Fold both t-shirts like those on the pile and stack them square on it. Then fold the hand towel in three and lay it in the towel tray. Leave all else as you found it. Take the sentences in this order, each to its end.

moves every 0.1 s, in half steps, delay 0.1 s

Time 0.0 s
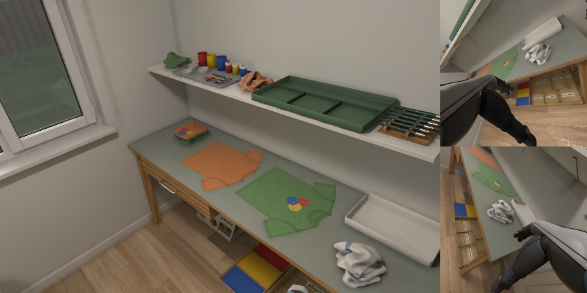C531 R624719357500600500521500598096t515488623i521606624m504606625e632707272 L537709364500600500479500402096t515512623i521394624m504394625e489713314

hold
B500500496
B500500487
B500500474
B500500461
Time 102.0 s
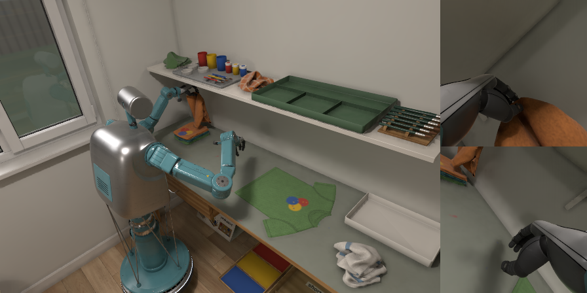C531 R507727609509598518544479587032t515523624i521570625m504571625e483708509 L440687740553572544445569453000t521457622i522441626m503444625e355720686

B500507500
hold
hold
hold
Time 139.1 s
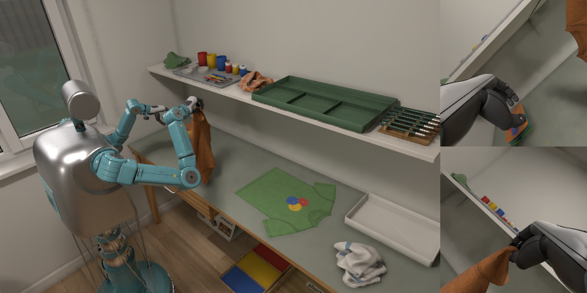C531 R461650592536571561535429561000t513546621i521557625m503557624e450688499 L405687642526594523430535438030t515476624i521431626m504431625e328706614

R502470502e484470501 L500468500e496460489
R502480502e484480499 L502480500e494470489
Re487494502 Le496488491
hold
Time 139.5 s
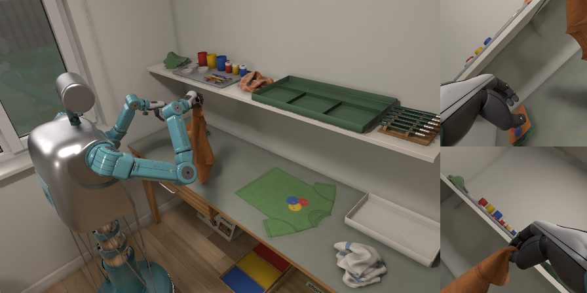C531 R461645593535571561535430562000t513546621i521557625m503557624e447682500 L406681642526594523429534438030t515476624i521431626m504431625e328698612

hold
hold
hold
hold
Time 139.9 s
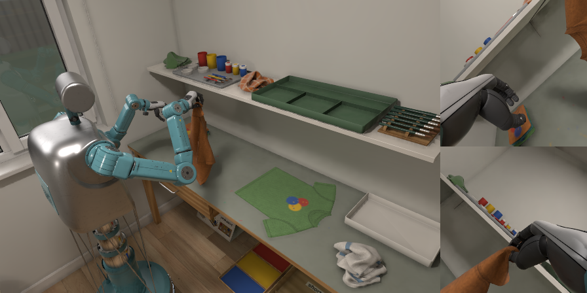C531 R461645593535571561535430562000t513546621i521557625m503557624e446682500 L406682642526594523429534438030t515476624i521431626m504431625e327698611

hold
hold
hold
hold
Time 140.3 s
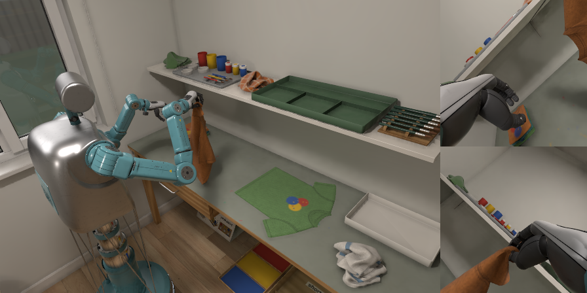C531 R461645593535571561535430562000t513546621i521557625m503557624e446682500 L406681642526594523429534438030t515476624i521431626m504431625e327698611

hold
hold
R500492498500510498500 L501506496503504496500t500502500i500498500m500498500
R498482498502518498500 L500514490504508493500t500503500i500497500m500497500
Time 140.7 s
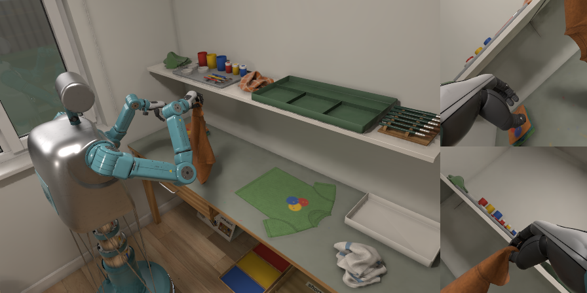C531 R461645593536571561536430561000t513546621i521557625m503557624e446682500 L406681642526594523429535439030t515476624i521431626m504431625e327698611

R498472500503526496500 L499520484506512491500t500505500i500495500m500495500
R498466498503534496500 L500526480506516489500t500502500i500497500m500498500
R498462498503538496500 L502528478507518487500t500505500i500494500m500495500
R496460497503538494500 L502528478507518485500t500502500i500498500m500498500
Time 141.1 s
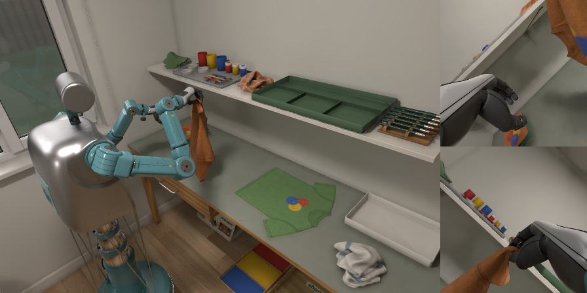C531 R461639592549569554546427551000t513546621i522557625m503557624e444679507 L406686638535591524426542447039t515480624i521426626m504426625e321702608

R496458497503538494500e497452546 L503528476507518485500t500507500i500494500m500493500
R496458497503538494500e503440539 L501530476507518485500t500502500i500499500m500498500
R496460499503536494500e496442542 L503530476507520485500t500507500i500494500m500494500
R496462499503536496500e487450544 L504528478509518487500t500502500i500498500m500499500
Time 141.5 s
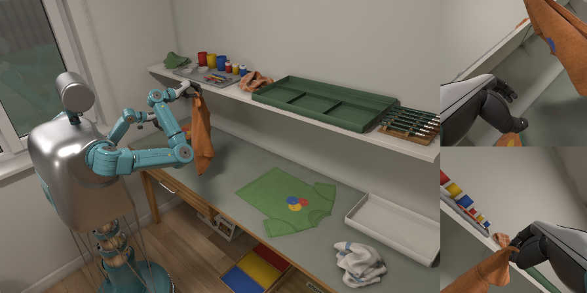C531 R462630591565565539555424535000t513546621i522557625m503557624e443670517 L407692633548585523425553460049t515485624i521422626m504421626e311708603

R496462501503536496500 L504528478509518487500t500507500i500493500m500494500
R496462499503536494500 L504528478507518487500t500502500i500498500m500498500
R496468499503530494500 L501526482504516489500t500507500i500494500m500493500
R498476500503524496500 L501520486504512491500t500506500i500495500
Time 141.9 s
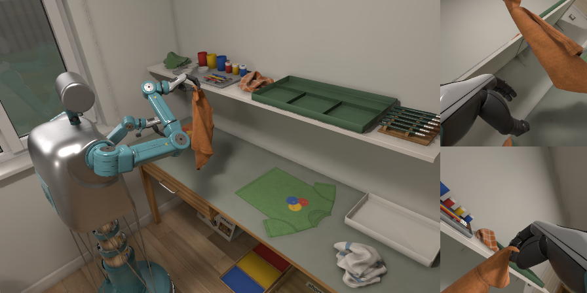C531 R461622590575563523560422519000t513546621i522557625m503557624e440660526 L409698629558579521426562473059t515490624i521416626m504416626e302710600

R500488500 L502512492
R500496500500504500500 L502504498500502498500m500498500
hold
hold
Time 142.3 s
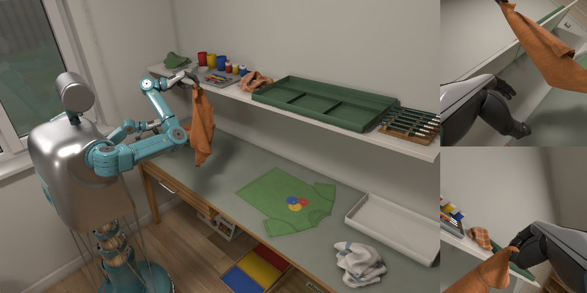C531 R461620590577562517560421513000t513546621i522557625m503557624e438656530 L409700627561577519427564477070t515496624i521411626m504411626e299711600

hold
hold
hold
R502500502
hold
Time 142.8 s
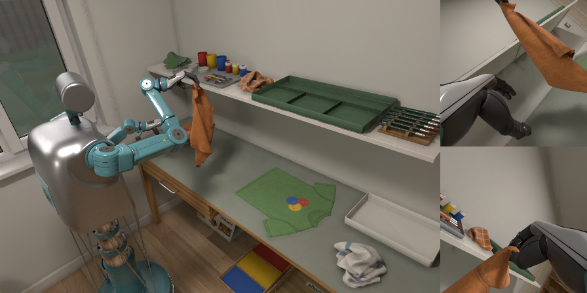C531 R461620590577562517560421513000t513546621i522557625m503557624e438656530 L409700627561577519427564477070t515496624i521411626m504411626e299710600

hold
hold
hold
hold
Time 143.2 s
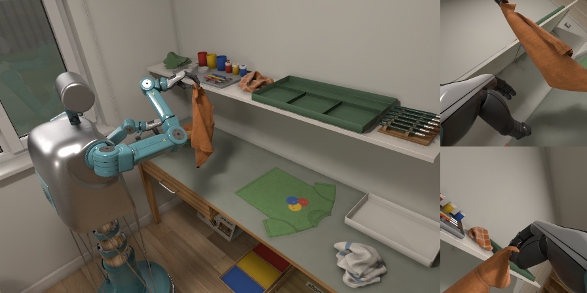C531 R461620590577562517560421513000t513546621i522557625m503557624e438656530 L409700627561577519427564477070t515496624i521411626m504411626e299710600

hold
hold
hold
hold
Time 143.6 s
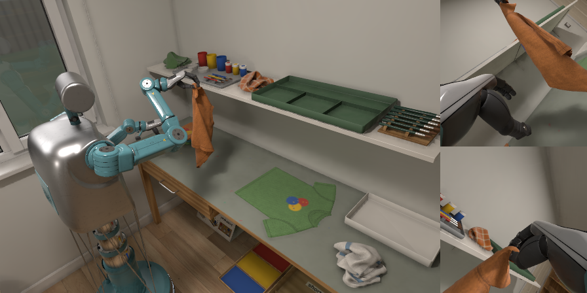C531 R461620590577562517560421513000t513546621i522557625m503557624e438656530 L409700627561577519427564477070t515496624i521411626m504411626e299710600

hold
hold
hold
hold
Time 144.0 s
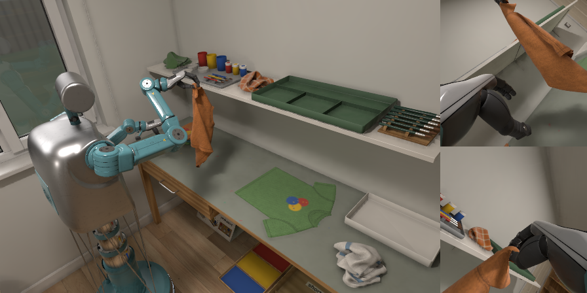C531 R461620590577562517560421513000t513546621i522557625m503557624e438656530 L409700627561577519427564477070t515496624i521411626m504411626e299710600

hold
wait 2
L498500498t500499500i500499500m500501500
L500498488506504501500i500500499
L503496476512508502500t500498500i500502500m500502500
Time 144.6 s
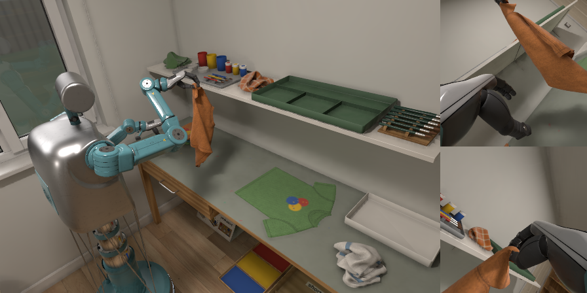C531 R461620590577562517560421513000t513546621i522557625m503557624e438656530 L409700627561577519427564477070t515496624i521411626m504411626e298710600

L505494464518512501500t500495500i500501500
L505492456524516503500t501489500i500505500m500503499
L505492452526518503500t500498500i500502500m500501500
L505492452526518503500t500492500i500507500m500504500
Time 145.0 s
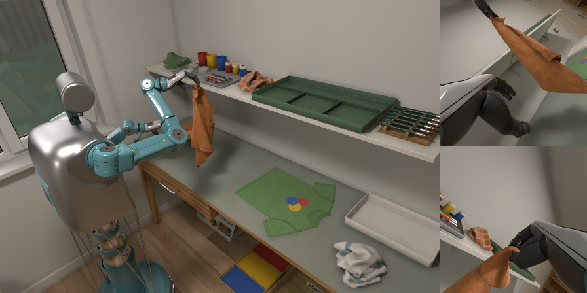C531 R461620590577562517560421513000t513546621i522557625m503557624e438656530 L410698621562575524425565491062t515490624i521413625m504413625e297710601

L507492453524518503500t500502500i500501500m500502500
L509492455524518505500t500501500i500502500m500502500
L512494458526518505500m500502500
L516496458526518503500t500499500i500502500m500503500
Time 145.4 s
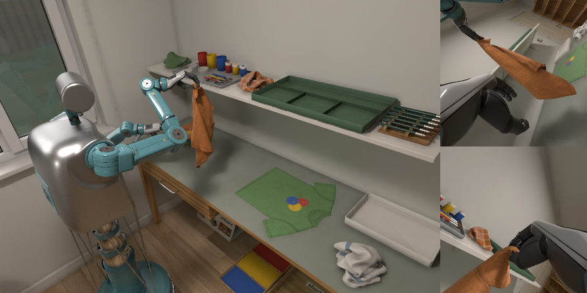C531 R461620590577562517560421513000t513546621i522557625m503557624e438656530 L411696611564571529423563513056t515488624i521417625m504416625e298709603

L518496459524518503500t500496500i500502500m500501500
L518496459524518503500t500490500i500506500m500502500
L519496463524518503500t500498500i500502500m500501500
L521496465526518505500t500492499i500506499m500505499
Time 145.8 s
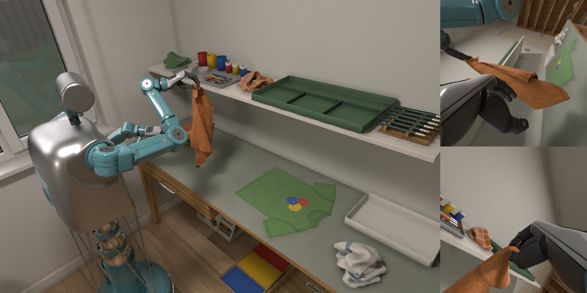C531 R461620590577562517560421513000t513546621i522557625m503557624e438656530 L415695602566567534425557534050t515484624i521420625m504418625e301707606

L525494466525516507500t500503500i500499500m500502500
L529492467523514507500t500503500i500499500m500502500
L533492468523514507500
L533494468525514507500t500501500
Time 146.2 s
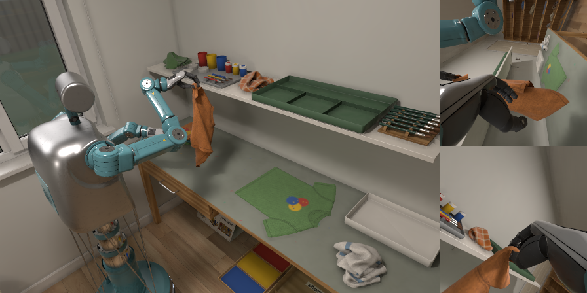C531 R461620590577562517560421513000t513546621i522557625m503557624e438656530 L420694595568563538428546552046t515483624i521422625m504421625e309704610

L531494467525512507500
L531494467525512509500
L532494463525514509500i500501500
L532494463523514507500i500500501
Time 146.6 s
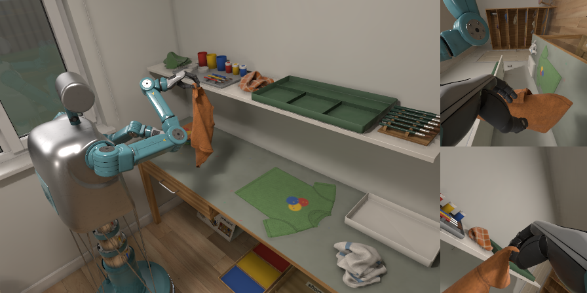C531 R461620590577562517560421513000t513546621i522557625m503557624e438656530 L427693589568559544431531566047t515484624i521422625m504422625e320700612

L532492463523512507500t500496500i500503500m500501500
L532492463523512507500t500499500i500501500
L527494469521510506500
L521496476515508505500
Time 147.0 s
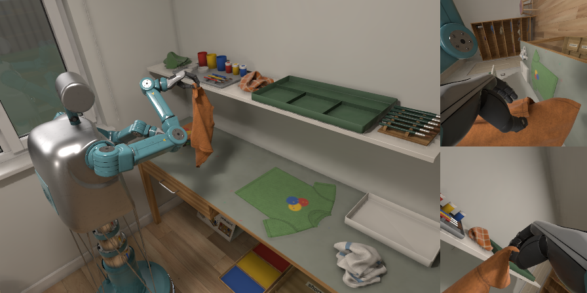C531 R461620590577562517560421513000t513546621i522557625m503557624e438656530 L434691581569554547437515576044t515482624i521424625m504423625e331695612

L511496486507504504500
hold
hold
hold
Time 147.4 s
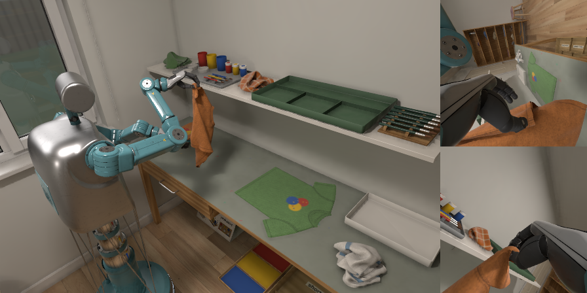C531 R461620590577562517560421513000t513546621i522557625m503557624e438656530 L437690578569553549439507579045t515483624i521423625m504423625e336693611

L499502506500508500500m500501500
L499504514500516500500t500499500i500501500m500502500
L502506523500524500500t500496500i500503500m500501500
L505508525500528500500t500498500i500502500m500501500
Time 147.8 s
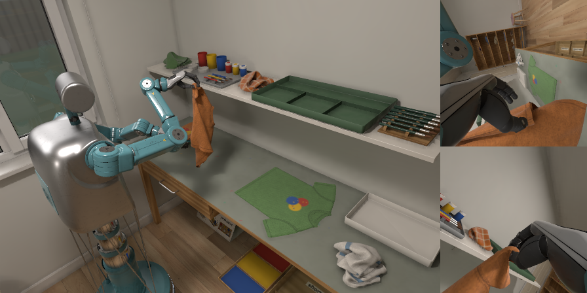C531 R461620590577562517560421513000t513546621i522557625m503557624e438656530 L437691579573553543445507583044t515483624i521424625m504424625e334692614

L509508528500530500500t500496500i500503500m500501500
L513508527498528500500t501490499i500507499m500504500
L522510525498516500500t500501500i500499500m500501500
L526512521i500497500
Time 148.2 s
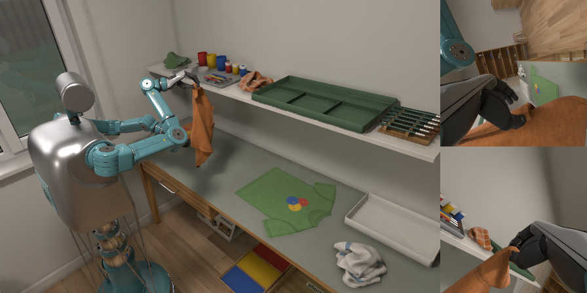C531 R461620590577562517560421513000t513546621i522557625m503557624e438656530 L439692584580553529462507592035t516477624i521428625m504426625e330683623

L528514514500502500500
L524514511t500502500i500499500
L515510507
hold
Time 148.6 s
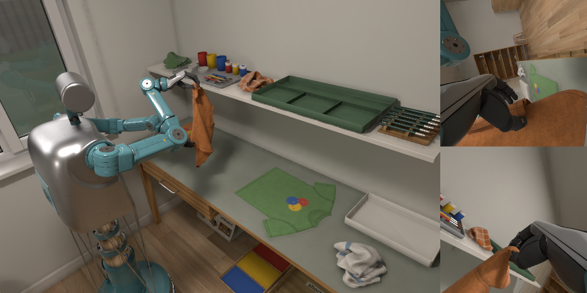C531 R461620590577562517560421513000t513546621i522557625m503557624e438656530 L445695587581553527464508593040t515481624i521426625m504426625e333680623

L500500498
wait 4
L502500502t500497500i500502500m500502500
L506502503t500492500i500507500m500507500
L508502502t500489500i500512500m500511500
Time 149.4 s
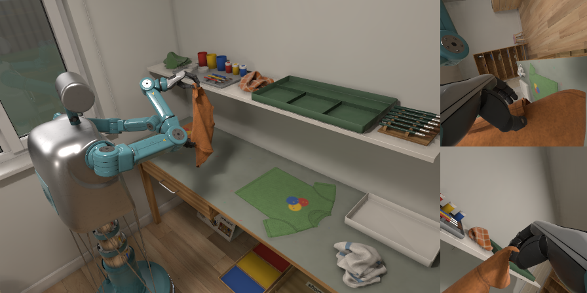C531 R461620590577562517560421513000t513546621i522557625m503557624e438656530 L445696588581553527464508593039t515480624i521426625m504426625e334680623

L506502501t500493499i500505499m500502500
L504500501t500501500i500501500m500501500
L504498501t500498500i500504500m500505500
Lt500492500i500507500m500509500
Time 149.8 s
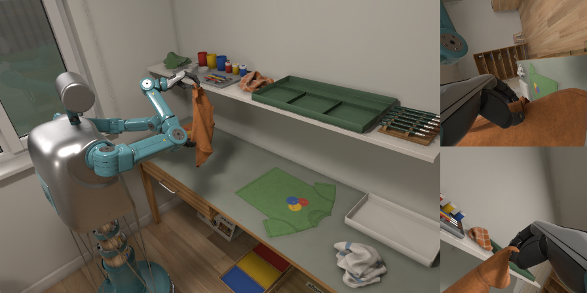C531 R461620590577562517560421513000t513546621i522557625m503557624e438656530 L447696588581553527464508593023t515472624i521434625m504432625e335680622

L502500500t501491498i500505498m500503499
Lt502476491i499515494m500507496
Lt504465483i499523490m500512495
Lt504470484i499521491m500512495
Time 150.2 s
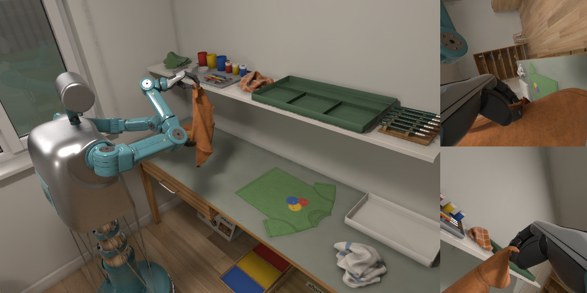C531 R461620590577562517560421513000t513546621i522557625m503557624e438656530 L447696588581553527464508593003t516460621i521444623m504440624e335680622

hold
Lt505471484i501523490m501508497
Lt505471483i500524489m501508497
Lt505470483m501509497
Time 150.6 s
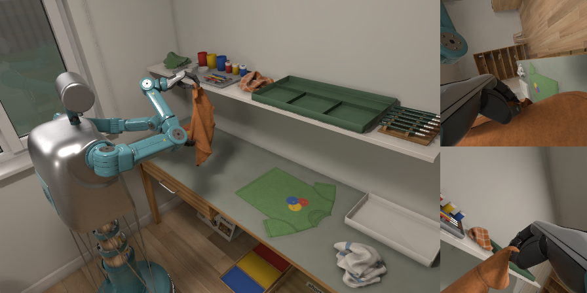C531 R461620590577562517560421513000t513546621i522557625m503557624e438656530 L447696588581553527464508593000t516457621i521444624m504446622e335680622

Lt505469482i498525487m501510496
hold
Lt505468482i499526487
hold
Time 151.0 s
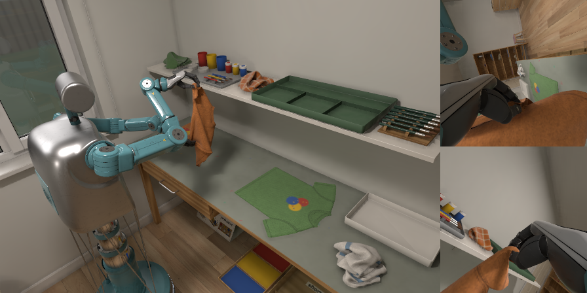C531 R461620590577562517560421513000t513546621i522557625m503557624e438656530 L447696588581553527464508593000t516457621i521444625m505447623e335680622

hold
Lt504467481m499511495
hold
Li498527486
hold
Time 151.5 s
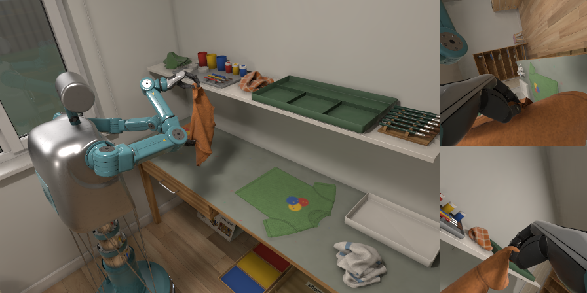C531 R461620590577562517560421513000t513546621i522557625m503557624e438656530 L447696588581553527464508593000t516457622i520444625m503448623e335680622

Lt505466480i498528486
hold
Lm502509495
Li497529485
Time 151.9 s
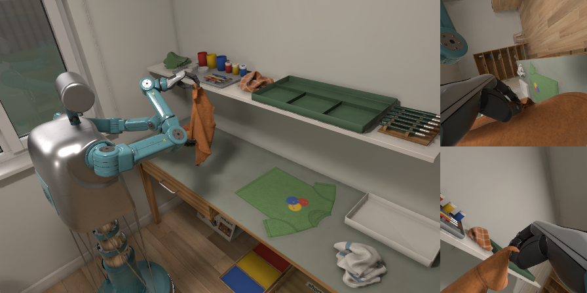C531 R461620590577562517560421513000t513546621i522557625m503557624e438656530 L447696588581553527464508593000t516456622i522444626m502450623e335680622

hold
Lt504466480
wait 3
Lt504465479
hold
hold
R495500493 L486494508498498502500
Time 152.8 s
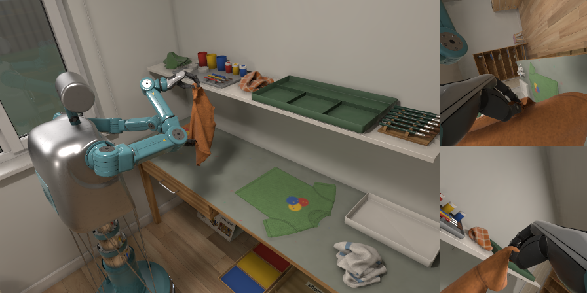C531 R461620590577562517560421513000t513546621i522557625m503557624e438656530 L447696588581553527464508593000t516456623i522444626m502451623e335680622

R487502483500498500500 L470486519497496504500
R479502473500496500500 L447476530495494505500
R474504466500494500500 L432470538492492509500
R470508464500494500500e492534498 L423466540492490509500
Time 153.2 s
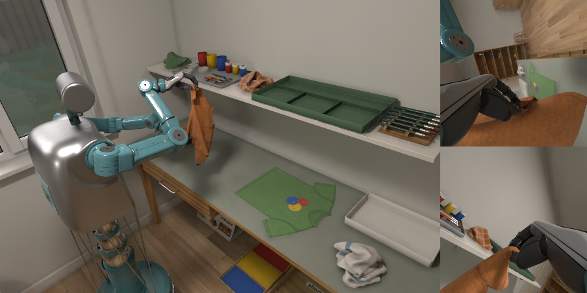C531 R459620588577562518560421514000t513546621i522557625m503557624e438657529 L443694590579554528462508592000t516456623i522444626m502451623e330679626

R470512466500494500500e476550508 L425466538492490509500
R470514466500494500500e469554510 L425466540490492508500
R470514466500494500500e470550508 L424464542490492508500
R470518464500496500500e470546506 L425462540492490509500
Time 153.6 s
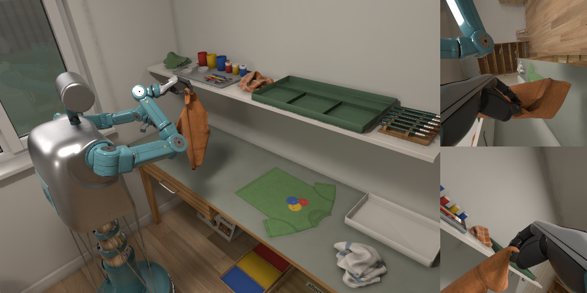C531 R453622580576561523559421517000t513546621i522557625m503557624e435666529 L425686600573561529455512588000t516456623i522444626m502451623e315675632

R472520464500496500500e473542501 L428456537495490507500
R474524466500496498500e476542497 L431454531496492507500
R474526466500496498500e474544495 L431452527497492506500
R472530466500496498500e475544493 L430452527497492506500
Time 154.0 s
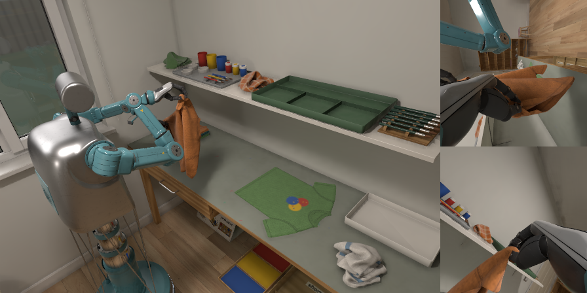C531 R446626572575561526558421519000t513546621i522557625m503557624e429675529 L409677608568566531448513585000t516456623i522444626m502451623e301667636

R470532468500496498500e476542489 L429450529497492506500
R469536470500496498500e476542485 L433452530496492507500
R469536471500496500500e477542483 L439454531496492507500
R474534475500496500500e481536482 L446458524497492506500
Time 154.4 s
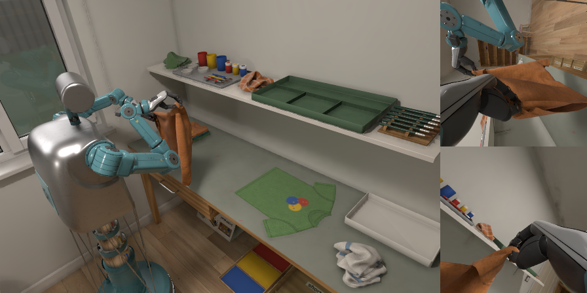C531 R441632566575559529556420521000t513546621i522557625m503557624e424685527 L396669613564569534443513581000t516456623i522444626m502451623e287659637

R481526480e489528484 L454464517499494504500
R490516488e496516491 L472478509499496504500
R497506495500500500500 L489492504
hold
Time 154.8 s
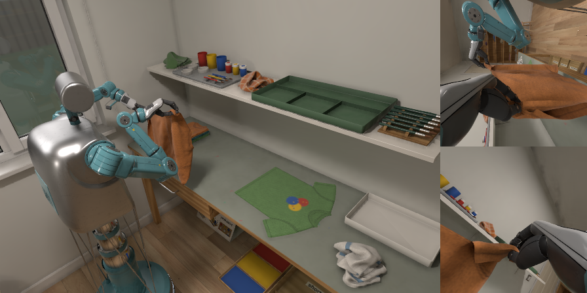C531 R436639561575559531555419522000t513546621i522557625m503557624e421691523 L384660618560572536439512578000t516456623i522444626m502451623e278653636

hold
hold
hold
hold
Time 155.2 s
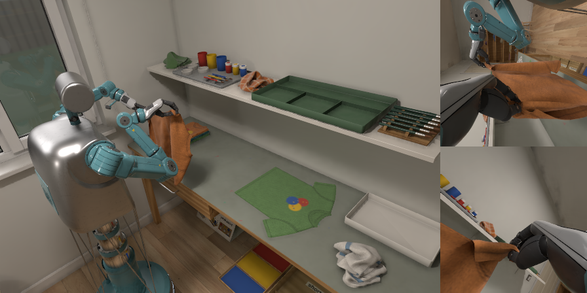C531 R436639561575559531555419522000t513546621i522557625m503557624e421691523 L384660618559572536439512578000t516456623i522444626m502451623e278652636

L502500502
hold
hold
hold
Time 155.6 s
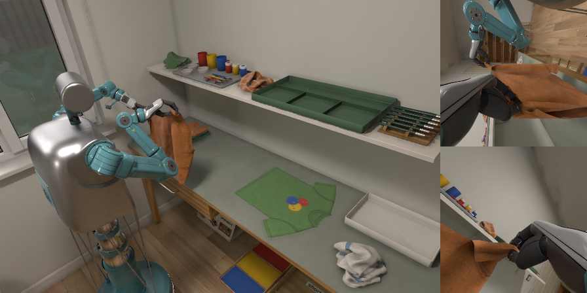C531 R436639561575559531555419522000t513546621i522557625m503557624e421691523 L384660618559572536439512578000t516456623i522444626m502451623e278653636

hold
hold
hold
hold
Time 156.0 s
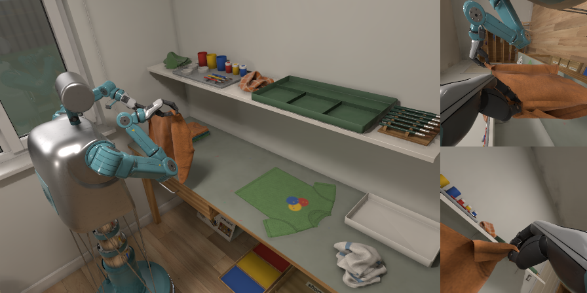C531 R436639561575559531555419522000t513546621i522557625m503557624e421691523 L384660618559572536439512578000t516456623i522444626m502451623e278653636

hold
hold
hold
hold
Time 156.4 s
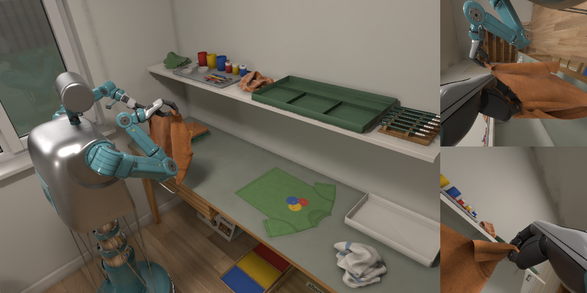C531 R436639561575559531555419522000t513546621i522557625m503557624e421691523 L384660618559572536439512578000t516456623i522444626m502451623e278653636

hold
hold
hold
hold
